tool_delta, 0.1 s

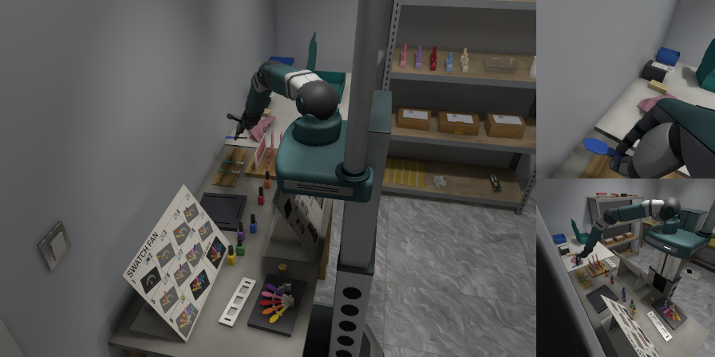R -175 1080 1764, -45 89 5, 18 3 98, 0, tips 15 38 124, 16 57 125, 6 45 62. Base. Camera 1193, -2 60 80, 100 3 0

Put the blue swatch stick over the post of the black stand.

R509499482500500500500t501513495i502487495m500500500 B500500500
